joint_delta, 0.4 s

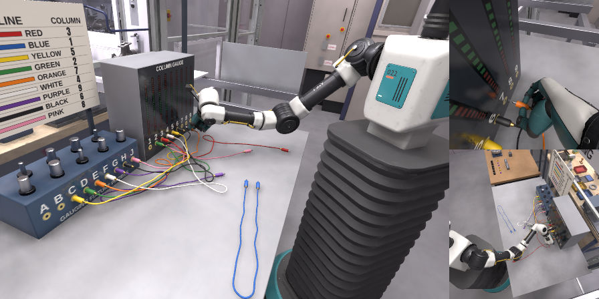R joints 32 20 68 -18 -94 136, 525 -519 35, 51 -21 -84, -68 -70 -24, 2, tips 19 34 106, 19 56 108, 7 45 62, -10 43 56, -22 42 51. Torso joints 370. Base. Camera 797 470 515, -36 -80 -48, -93 37 8

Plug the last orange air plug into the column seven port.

R533500447495525497499t500504498i501494497m500500500r500499501l500500500 B500500500
